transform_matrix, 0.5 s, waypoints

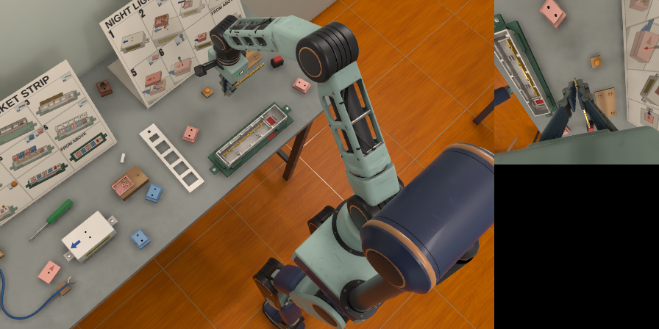R 569 -68 84, 0 -4 -100, 100 -1 0, 6. Base. Camera 26 489 1467, 23 -29 -93, -69 -72 6
matrix: 0.013 1.000 0.002 0.569 0.999 -0.013 -0.043 -0.068 -0.043 0.002 -0.999 0.084; gripper: 0.006
base: 0.000 0.000 0.000

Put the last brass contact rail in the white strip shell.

matrix: 0.011 1.000 0.002 0.464 1.000 -0.011 -0.002 0.017 -0.002 0.002 -1.000 0.080; gripper: 0.000
